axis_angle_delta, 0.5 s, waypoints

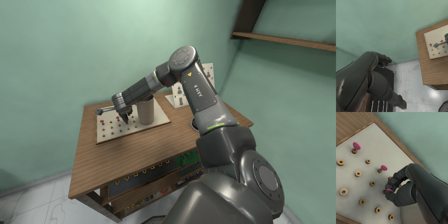R 589 -288 43, -4 -7 -100, 92 -39 -1, 3, tips 15 36 124, 24 53 125, 7 54 125, -10 40 66, -22 39 59. L 367 50 510, 0 1 -100, -100 0 0, 96, tips 15 12 123, 21 -106 124, 4 -106 125, -13 -107 122, -28 -104 102. Head -49 37. Camera 97 -67 530, 48 -60 -64, -75 -66 6

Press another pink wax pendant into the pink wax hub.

right position: 0.0 -0.1 1.2; gripper: 0.0; thumb: 0.1 1.1 -0.4; index: -0.2 -0.5 -0.2; middle: -0.1 -0.4 -0.2; ring: 0.0 0.0 -0.5; little: 0.2 0.0 -0.5
left position: 0.0 0.0 0.0
